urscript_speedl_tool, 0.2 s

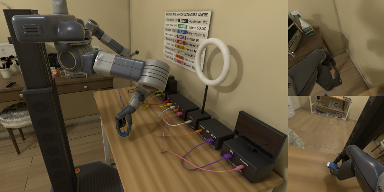R -97 529 699, 5 92 -39, -99 -1 -14, 6, tips 16 31 125, 16 59 126, 6 45 63, -10 43 56, -22 42 51. L -110 465 1475, 30 95 12, 38 0 -93, 9, tips 17 -30 107, 17 -65 108, 7 -43 74, -10 -40 66, -21 -39 60. Base. Camera 567, 0 43 91, 100 0 0

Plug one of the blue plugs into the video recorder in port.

speedl(in_tool([0.097, -0.027, 0.037, 0.06, -0.02, -0.14]), a=5) # right
rq_move(255) # right
set_thumb([0.000, 0.000, 0.000]) # right
set_index([0.000, 0.000, 0.000]) # right
set_middle([0.000, 0.000, 0.000]) # right
set_ring([0.000, 0.000, 0.000]) # right
set_little([0.000, 0.000, 0.000]) # right
speedl(in_tool([0.000, 0.000, 0.000, 0.00, 0.00, 0.00]), a=5) # left
rq_move(230) # left
set_thumb([0.000, 0.000, 0.000]) # left
set_index([0.000, 0.000, 0.000]) # left
set_middle([0.000, 0.000, 0.000]) # left
set_ring([0.000, 0.000, 0.000]) # left
set_little([0.000, 0.000, 0.000]) # left
set_base([0.000, 0.000, 0.00])
